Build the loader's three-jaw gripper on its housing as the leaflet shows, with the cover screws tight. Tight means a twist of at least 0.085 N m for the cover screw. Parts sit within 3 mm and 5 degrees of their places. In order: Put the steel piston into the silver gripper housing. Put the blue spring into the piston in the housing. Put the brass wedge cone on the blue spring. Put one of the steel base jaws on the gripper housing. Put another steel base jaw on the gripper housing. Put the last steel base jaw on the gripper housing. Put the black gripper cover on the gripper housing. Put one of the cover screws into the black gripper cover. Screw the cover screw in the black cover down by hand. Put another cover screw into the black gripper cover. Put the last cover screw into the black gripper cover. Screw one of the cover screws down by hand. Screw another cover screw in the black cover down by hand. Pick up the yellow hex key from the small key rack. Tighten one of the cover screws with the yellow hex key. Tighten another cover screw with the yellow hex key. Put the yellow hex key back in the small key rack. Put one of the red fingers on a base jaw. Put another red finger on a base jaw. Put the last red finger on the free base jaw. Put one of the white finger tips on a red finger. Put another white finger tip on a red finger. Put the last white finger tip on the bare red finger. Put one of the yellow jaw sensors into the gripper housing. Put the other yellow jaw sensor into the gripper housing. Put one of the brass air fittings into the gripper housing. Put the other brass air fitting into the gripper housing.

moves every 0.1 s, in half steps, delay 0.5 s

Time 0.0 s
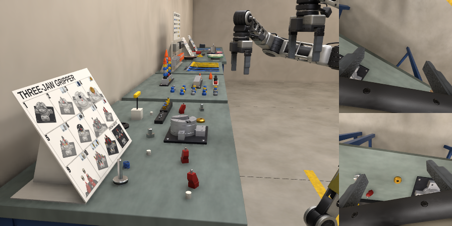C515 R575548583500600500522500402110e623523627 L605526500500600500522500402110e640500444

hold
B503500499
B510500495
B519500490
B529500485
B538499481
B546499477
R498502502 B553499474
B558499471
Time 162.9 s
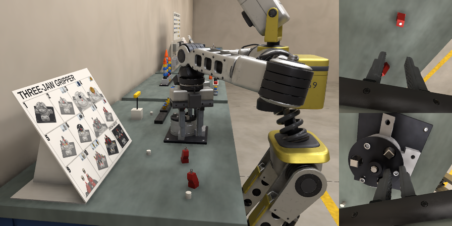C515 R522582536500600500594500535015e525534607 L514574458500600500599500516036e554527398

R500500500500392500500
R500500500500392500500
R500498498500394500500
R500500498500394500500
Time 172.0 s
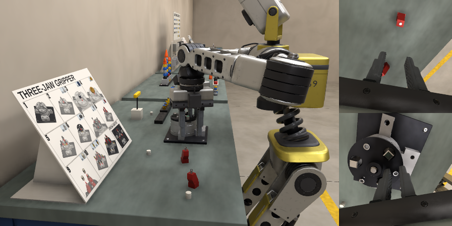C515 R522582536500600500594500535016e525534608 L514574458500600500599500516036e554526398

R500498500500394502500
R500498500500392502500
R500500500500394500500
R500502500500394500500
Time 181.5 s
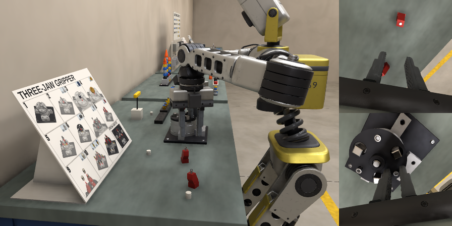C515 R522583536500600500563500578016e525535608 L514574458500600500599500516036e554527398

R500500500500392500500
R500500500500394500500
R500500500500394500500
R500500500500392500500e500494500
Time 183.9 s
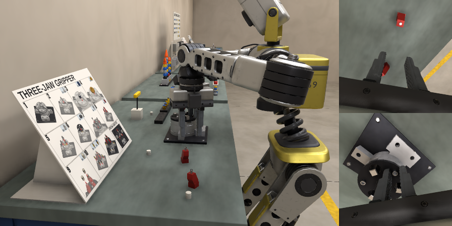C515 R522583536500600500583500444016e525536607 L514574458500600500599500516036e554527398

R500500500500500500484
hold
hold
hold
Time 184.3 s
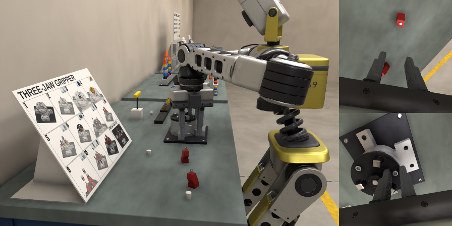C515 R522583536500600500596500471016e525537607 L514574458500600500599500516036e554527398

hold
hold
R500502500
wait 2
R500502500500524500500
R500502500500550500500
R500502500500576500500
R500502500500594500500
R500502500500604500500
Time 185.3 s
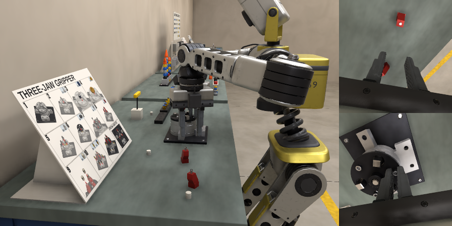C515 R522583536500600500596500471009e525537607 L514574458500600500599500516036e554527398

R502502500500608500500
R502502498500608500500e500494502
R502502498500608500500
R502502498500608500500
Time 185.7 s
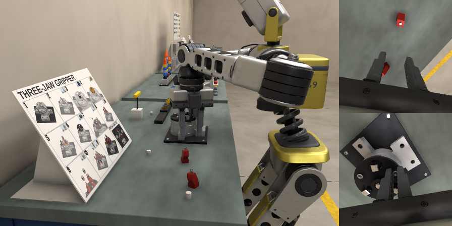C515 R522583536500600500581500441009e525537607 L514574458500600500599500516036e554527398

R502502498498606500500
R502502498498606500500
R502502498498606500500
R502502498500608498500
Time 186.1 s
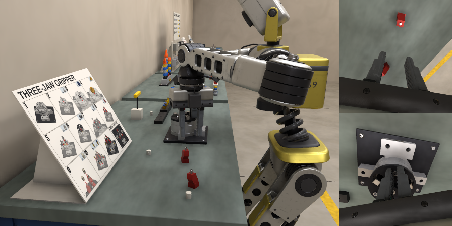C515 R522583536500600500504500400009e525536607 L514574458500600500599500516036e554527398

R500502498500608500500
R500502498500606500500
R500502498498606500500
R500502498498608500500
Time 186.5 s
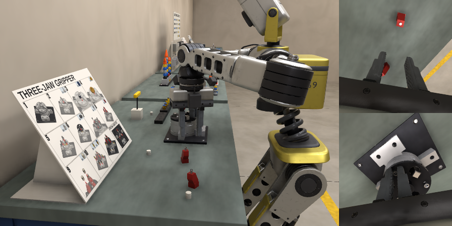C515 R522583536500600500431500427009e525536608 L514574458500600500599500516036e554527398

R500502498500608500500
R500502498500608500500
R500502498500608500500
R500502498500606500500
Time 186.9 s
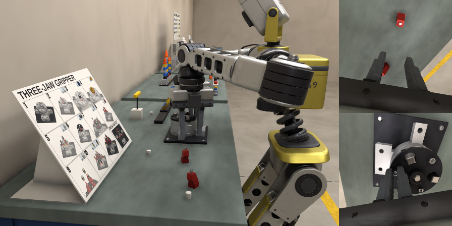C515 R522583536500600500400500499009e525536608 L514574458500600500599500516036e554527398

R498502498500606500500
R498502498500608500500
R498502498500608500500
R498502498500606500500
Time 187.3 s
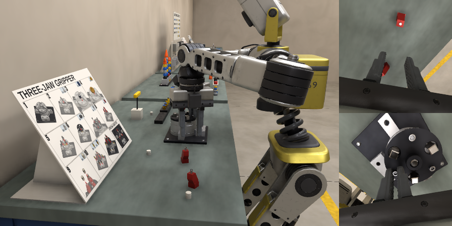C515 R522583536500600500430500571009e525536608 L514574458500600500599500516036e554527398

R498502498500608502500
R498502498500608502500
R498500498500604500500
R498500498500584500500
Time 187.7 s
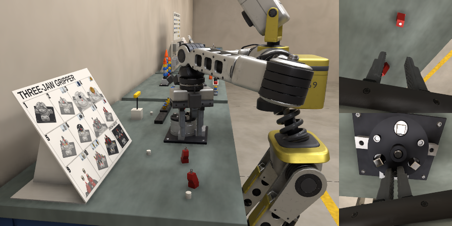C515 R522583536500600500493500600008e525536607 L514574458500600500599500516036e554527398

R498500498500562500500
R498502498500534500500
hold
hold
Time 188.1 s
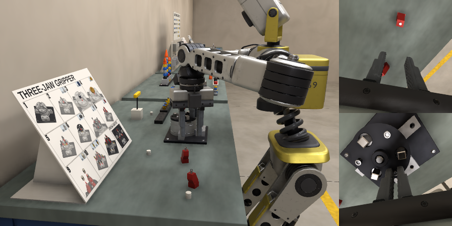C515 R522583536500600500573500568008e525536607 L514574458500600500599500516036e554527398

R500500498
R500500498500500500515
R500500498500500500507
hold
